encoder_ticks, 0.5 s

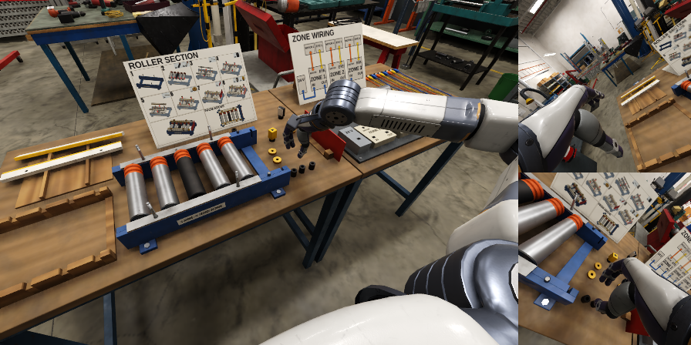R joints 95 79 -99 117 63 -58 46, 521 -361 115, 0 0 -100, 100 0 0, 34, tips 14 23 124, 24 71 125, 6 72 126, -10 40 66, -21 40 60. L joints 97 98 -58 129 81 -68 35, 441 395 374, 42 0 -91, -91 0 -42, 96, tips 15 12 123, 21 -106 124, 4 -106 125, -13 -107 122, -28 -104 102. Torso joints 681. Base. Camera 121 -37 543, 61 -31 -72, -45 -89 0
3128,2950,918,3378,2767,1393,2570,34,14,23,124,24,71,125,6,72,126,-10,40,66,-21,40,60,3153,3163,1390,3515,2967,1270,2444,96,15,12,123,21,-106,124,4,-106,125,-13,-107,122,-28,-104,102,681,0,0,2048

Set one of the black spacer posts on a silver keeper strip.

3049,2942,881,3354,2675,1483,2618,34,15,23,124,24,71,125,6,72,126,-10,40,65,-21,40,59,3151,3165,1388,3517,2966,1273,2444,96,15,12,123,21,-106,124,4,-106,125,-13,-107,122,-28,-104,102,683,0,0,2048
